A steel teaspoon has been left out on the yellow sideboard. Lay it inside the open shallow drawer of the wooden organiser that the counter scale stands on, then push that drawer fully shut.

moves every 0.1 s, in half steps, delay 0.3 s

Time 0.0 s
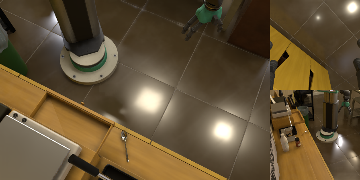C566 R570715416500600500595500531126t518426647i518574647m482574647r482426647e548654429

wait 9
R498500496498504500500t500501500i500499500m500499500r500501500
R485500481494520498500t500509500i500491500m500491500r500509500
R470500461488540497500t500512500i500488500m500488500r500512500
R457498444482556495500t500511500i500489500m500489500r500511500
R451496436480566493500t500508499i500490499m500490499r500510499
R449494432479570489500t500506500i500489500m500489500r500511500
R449492432477570485500t500505500i500489500m500489500r500511500
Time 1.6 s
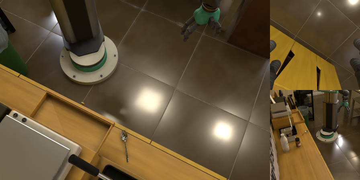C566 R566715411501600495599500516115t518434647i518565647m482565647r482435647e545654428

R449488432477570481500t500506500i500488500m500488500r500512500
R449486432479570479500t500507500i500489496m500489496r500511496
R449486432479568477500t500508500i500489491m500489491r500511491
R449484432479566475500t500508500i500487485m500487485r500513485
R447480432479566471500t500509496i500488488m500488488r500512488
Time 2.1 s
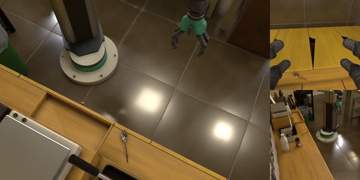C566 R552713392503596474587485453088t518445647i518549647m482549647r482451647e531654423

R449478430478566467500t500509492i500489492m500489492r500511492
R449478430478564463500t500509489i500490497m500490497r500510497
R449476432480560461500t500512488i500494499m500494499r500506499
R447472432480560459500t500510491i500495500m500495500r500505500
R449470432480558457500t500508495i500497500m500497500
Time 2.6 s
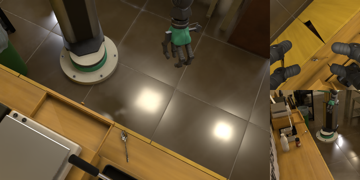C566 R536708370504587451527452416051t518461641i518528631m482528631r482472631e514654416

R449470432480556455500t500506499
R449468430480556453500t500505500
R449466430480552449500t500504500
R449466430480550447500t500505498i500495498m500495498r500505498
R447464430481548445500t500502500i500499500m500499500r500501500
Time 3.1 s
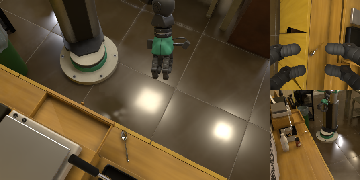C566 R523701352505576435465441427032t518474631i518522631m482522631r482478631e503654411

R449462432481544443500t500503499i500495498m500495498r500505498
R449462432481542441500t500500501i500502501m500502501r500498501
R453462436481538443500
R459466446484532453500
R470474459488522463500t500499500
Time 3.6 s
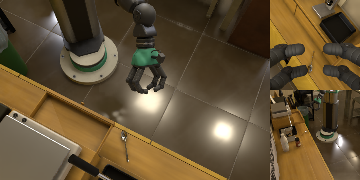C566 R507690331507558419410469470022t518480630i518518629m482518629r482482629e487654400

R485484479493512478500
R494494492
hold
hold
hold
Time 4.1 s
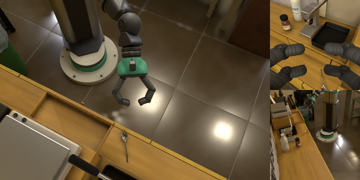C566 R499683320507547412400500492026t518479631i518521630m482521630r482479631e482654395

R500504502
R500510500e500512502
R500518500e500520500
R500526500e500528500
R500534500e500536500
R500542500e500540500
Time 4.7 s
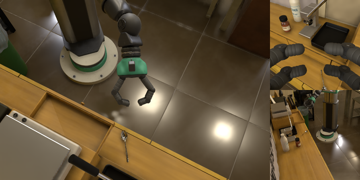C566 R499684319506547412400500493026t518479630i518521630m482521630r482479631e482655395

R500548500e500542498
R500552500e500544496
R500556500e502542496
R500550500e500542498
R500548500e500542500
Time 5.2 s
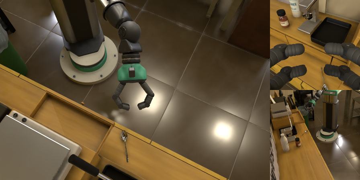C566 R499694320506547412400500493026t518479630i518521630m482521630r482479631e482665395

R500550500e500542498
R500550500e500542498
R500548500e500542500
R500548500e500542500
R500548500e500542500
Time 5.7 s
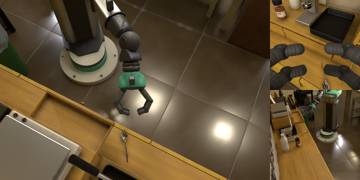C566 R499707319506548413400500493026t518479630i518521630m482521630r482479631e482677394

R500548500e500542500
R500548500e500542500
R500550500e500542500
R500550500e500542498
R500550500e500542500
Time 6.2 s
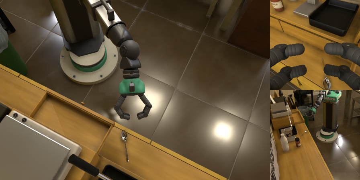C566 R499720319506548413400500493026t518479630i518521630m482521630r482479631e482690394

R500548500e500542500
R500548500e500542500
R500548500e500542500
R500548500e500542500
R500548500e500542500
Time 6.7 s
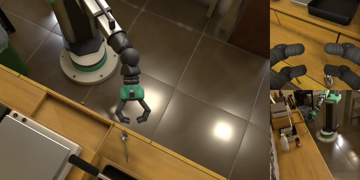C566 R499732319506548413400500493026t518479630i518521630m482521630r482479631e482702394

R500550500e500542500
R500550500e500542500
R500548500e500542500
R500546500e500542500
R500548500e500542500
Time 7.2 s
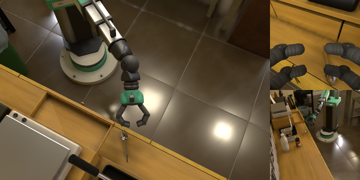C566 R499745319506548413400500493026t518479630i518521630m482521630r482479631e482715394

R500548500e500542500
R500546500e500542500
R500540500e500542502
R500532500e500538504
R500522500e500524502
